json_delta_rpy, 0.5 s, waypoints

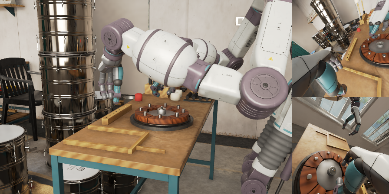R 474 72 111, 7 -3 -100, 49 87 0, 28, tips 24 25 133, 24 92 135, 9 54 93. L 571 386 165, 0 0 -100, -76 64 0, 57, tips 21 -19 153, 34 -96 155, 9 -97 155. Camera 103 1283 390, 34 -91 -22, -94 -35 1

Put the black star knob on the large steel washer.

{"right": {"position": {"x": 1.5, "y": -110.1, "z": 22.5}, "rotation": {"roll": 0.5, "pitch": 1.6, "yaw": 2.2}, "grip": 0.30, "thumb": {"thumb_x": -4.0, "thumb_y": -7.0, "thumb_z": 10.5}, "index": {"index_x": -2.4, "index_y": 6.1, "index_z": 9.9}, "middle": {"middle_x": 0.0, "middle_y": 0.0, "middle_z": 0.1}}, "left": {"position": {"x": -0.2, "y": -0.4, "z": -0.1}, "rotation": {"roll": 0.1, "pitch": 0.0, "yaw": 0.0}, "thumb": {"thumb_x": -0.1, "thumb_y": 0.7, "thumb_z": 0.0}, "index": {"index_x": 0.0, "index_y": 0.1, "index_z": 0.0}, "middle": {"middle_x": 0.0, "middle_y": -0.1, "middle_z": 0.0}}}
